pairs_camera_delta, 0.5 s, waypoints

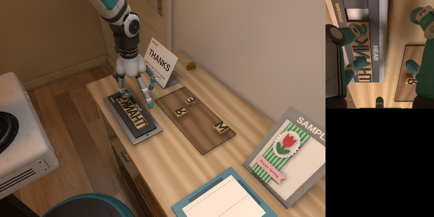R -103 -71 827, 2 69 73, 93 25 -27, 137, tips 0 -52 149, 75 -24 146, 35 48 148, -69 95 129, -31 -10 146. Base. Camera 630, -2 -69 -72

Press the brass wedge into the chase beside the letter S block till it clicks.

position x=+122 y=+9 z=-10 rotation rx=-0.3 ry=-3.1 rz=-3.5 grip=+1 thumb thumb_x=+0 thumb_y=+8 thumb_z=-3 index index_x=-1 index_y=+1 index_z=+0 middle middle_x=+5 middle_y=+6 middle_z=-1 ring ring_x=+0 ring_y=+0 ring_z=+0 little little_x=+0 little_y=+0 little_z=+0 | base forward=+0 left=+0 turn_left=+0.0
